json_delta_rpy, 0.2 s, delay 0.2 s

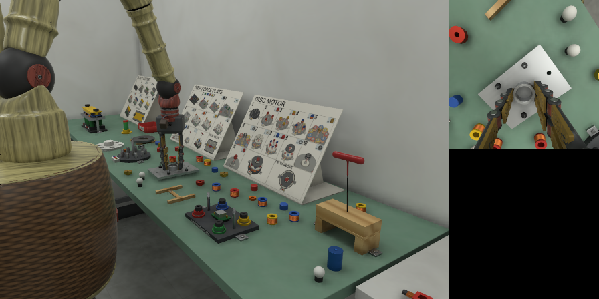R 452 282 36, 0 0 -100, -86 50 0, 40. Base. Camera 98 -934 449, 40 87 -28, 91 -42 -1

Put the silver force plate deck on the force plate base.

{"arm": {"position": {"x": -0.2, "y": -36.2, "z": 15.7}, "rotation": {"roll": 0.3, "pitch": -0.2, "yaw": -7.2}, "grip": 0.23}}
